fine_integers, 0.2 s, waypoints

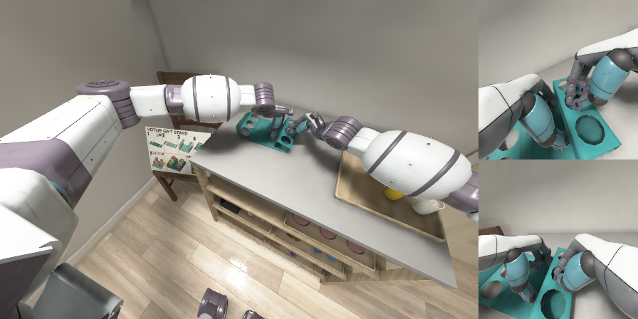R 797 25 883, 4 67 -75, 100 -6 1, 0, tips 20 53 151, 25 66 153, 9 54 89. L 801 74 863, -1 -17 -99, -100 6 0, 48, tips 21 -10 153, 21 -103 154, 9 -54 91. Base. Head 22 52. Camera 205 27 1376, 57 23 -79, 38 -93 0
79701,2453,88298,-18558,-17528,-7145,0,1973,5253,15084,2543,6624,15315,855,5378,8942,80059,7376,86253,20635,-21886,1754,4796,2092,-1050,15299,2137,-10345,15445,872,-5428,9070,0,0,0,3846,9088

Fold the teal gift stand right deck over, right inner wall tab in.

79920,3309,87444,-18564,-17508,-7069,0,2165,5370,15080,2535,6416,15292,856,5412,8293,80086,7306,85166,20549,-21878,1876,5112,2104,-923,15325,2178,-10739,15447,874,-5437,9042,1,8,0,3825,9074
